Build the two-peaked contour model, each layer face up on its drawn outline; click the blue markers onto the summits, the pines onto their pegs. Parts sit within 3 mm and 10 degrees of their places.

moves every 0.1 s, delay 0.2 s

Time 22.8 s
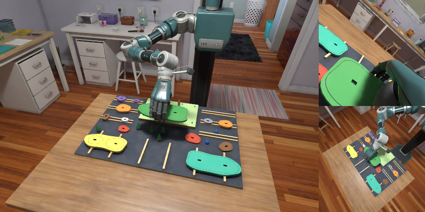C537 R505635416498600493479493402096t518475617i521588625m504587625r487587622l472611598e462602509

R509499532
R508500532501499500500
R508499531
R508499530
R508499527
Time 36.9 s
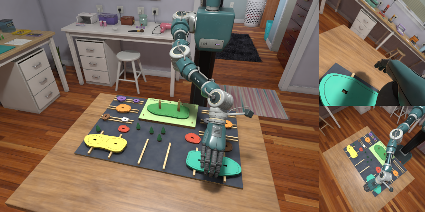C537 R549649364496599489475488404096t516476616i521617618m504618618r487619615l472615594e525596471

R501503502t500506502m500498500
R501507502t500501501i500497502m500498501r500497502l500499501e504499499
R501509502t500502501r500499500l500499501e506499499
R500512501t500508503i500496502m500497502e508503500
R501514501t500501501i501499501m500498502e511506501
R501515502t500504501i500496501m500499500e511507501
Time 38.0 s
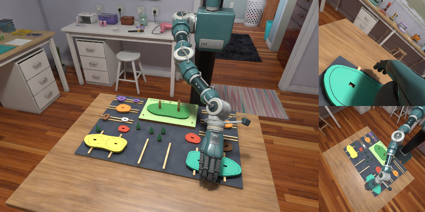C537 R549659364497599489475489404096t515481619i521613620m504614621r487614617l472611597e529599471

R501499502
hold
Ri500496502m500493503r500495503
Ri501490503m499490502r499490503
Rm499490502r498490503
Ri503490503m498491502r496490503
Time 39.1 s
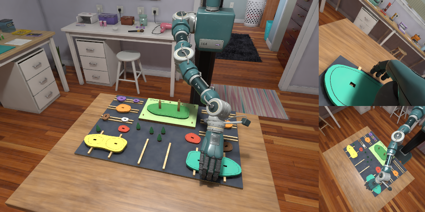C537 R550659364496599489475488404096t515480619i523594625m503597626r484595622l471611598e529599471

Ri499494501m500493501r501490500
Ri500494501m500493501r501491500
Ri500493501m500492500r501492500
Ri500493500m501492500r500493500
Ri499492500m501492500r500492500
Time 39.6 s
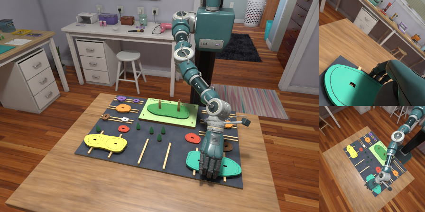C537 R550659364496599489475488404089t515480619i523583627m503585628r486580623l471611598e529599471

Ri499492500m501493500r500492499
Ri499493500m500493499r501491499
Ri500493500m500492499
Rt498503501i500493500m500492499r501494499
Rt497504501i500495499m500492498r501496499
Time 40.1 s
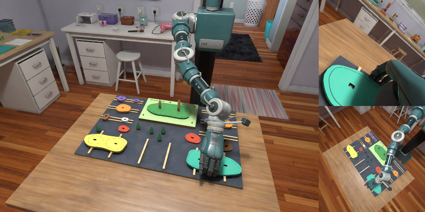C537 R550659364496599489475488404082t516478618i522575627m504575627r486574623l471611597e529599471

Rm500491498
hold
hold
R501497502
R501496502
R501494502
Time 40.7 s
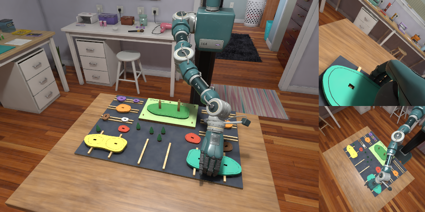C537 R550659364496599489475488404081t517477617i522573627m503572627r486572623l471611597e529599471

R500492502
R500490502
R500489502
R500488502
R500487502
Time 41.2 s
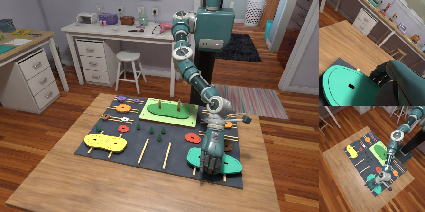C537 R550657364496599489475488404081t517477617i522573627m503571627r486572623l471611597e527598471

R501487502
R501488502
R501489502
R500490502
R500491502
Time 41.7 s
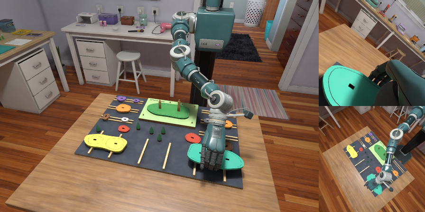C537 R550650365496599489475488404081t517477617i522573627m503571627r486572623l471611597e525596471

R501493502
R501495502
R501496502
hold
hold
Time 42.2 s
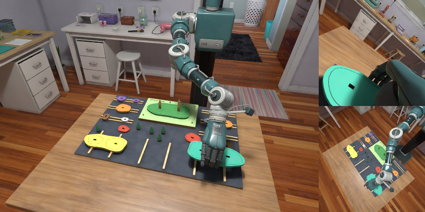C537 R550647365496599489475488404081t517477617i522573627m503571627r486572623l471611597e523595470

hold
R500497503500499500500
R499495504500498500500
R498491507500495500500
R497488510500493500500
R496483513500489500500
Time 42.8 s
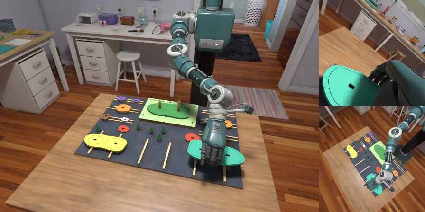C537 R549646365497599489477488404081t517477617i522573627m503571627r486572623l471611597e521594471

R496481515500486500500e468494506
R494480517500483500500
R494481519500481500500
R493483521500480500500
R493487522501479500500
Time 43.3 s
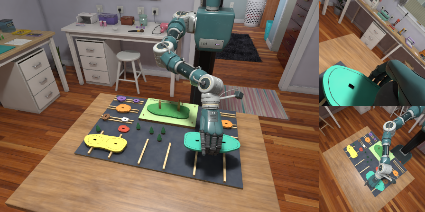C537 R547637372499599488499488401081t517477617i522573627m503571627r486572623l471611597e506592474

R493490521501479500500
R493493520500479500500
R492495520500480499500
R492497521501480499500
R492499520501480500500e484502511
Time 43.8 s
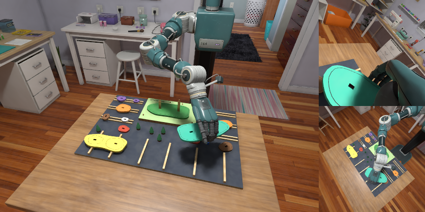C537 R543632382503599488535488407081t517477617i522573627m503571627r486572623l471611597e490593480

R493500520500479500500
R493500519500479500500
R494500519500480500500
R494500518500480500500
R494500518501480500500
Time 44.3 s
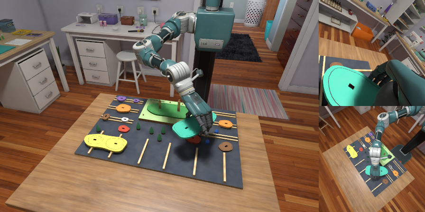C537 R538631392507599490566488426081t517477617i522573627m503571627r486572623l471611597e481595486

R493500517501480500500
R493500517500479500500
R493500518500479500500
R494500518500480500500
R494499517500480501500
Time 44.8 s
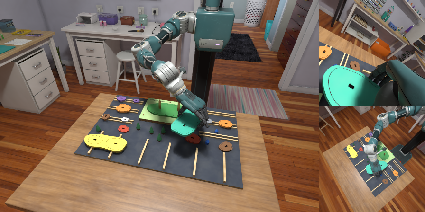C537 R535632401511599493588487454081t517477617i522573627m503571627r486572623l471611597e479597489

R494500517500480501500
R494499517501479500500e504495495
R494500517501479500500
R493499517500480500500
R494500517500480501500
